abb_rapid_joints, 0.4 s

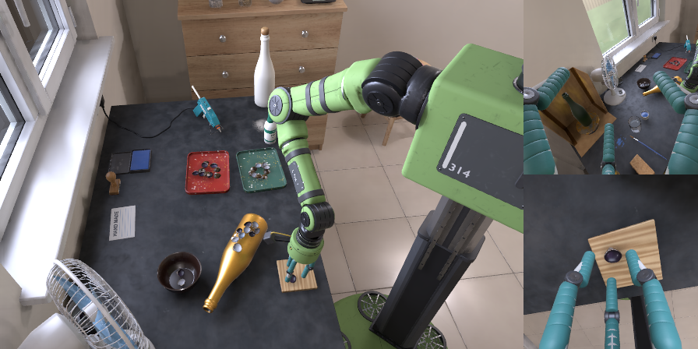R joints -15 58 -48 118 11 -64 -88, 221 -293 815, 16 -11 -98, -51 -86 1, 44. L joints 57 31 -18 82 -64 82 -37, 540 95 1376, 4 -99 -13, -98 -7 19, 102. Torso joints 908. Camera 739 -8 1803, -55 -42 -72, -61 79 0
T_ROB_R: MoveAbsJ [-15.0,58.0,-47.6,117.6,11.4,-63.6,-87.7], vmax, fine, tool0;
T_ROB_R: g_MoveTo 44.0;
T_ROB_L: MoveAbsJ [56.6,30.7,-17.8,82.3,-63.7,81.8,-36.8], vmax, fine, tool0;
T_ROB_L: g_MoveTo 102.0;
Set_torso [908.0];

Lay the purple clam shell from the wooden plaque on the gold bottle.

T_ROB_R: MoveAbsJ [-9.5,56.2,-49.1,108.7,24.8,-59.4,-96.8], vmax, fine, tool0;
T_ROB_L: MoveAbsJ [56.5,30.8,-17.7,82.5,-63.7,81.8,-36.8], vmax, fine, tool0;
